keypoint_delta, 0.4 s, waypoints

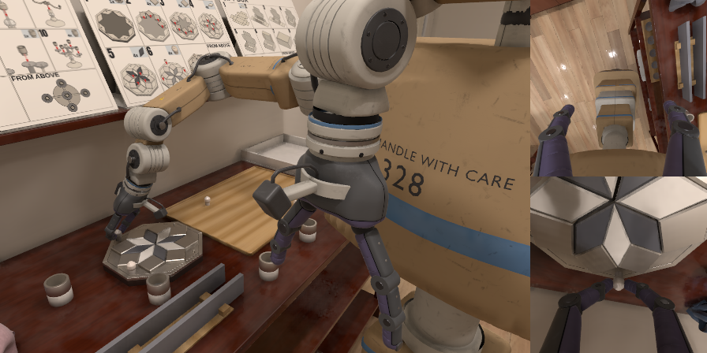R -351 467 725, -46 87 15, -30 0 -95, 13, tips 0 -15 146, 0 14 146. L 66 244 279, 0 100 0, -64 0 77, 126, tips 0 75 146, 0 -74 147. Base. Camera 1276, 0 40 92, 100 -1 0

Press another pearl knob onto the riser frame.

R500503500496499487504499512t500506498i500490496 L500500500500500500500500500 B500500500
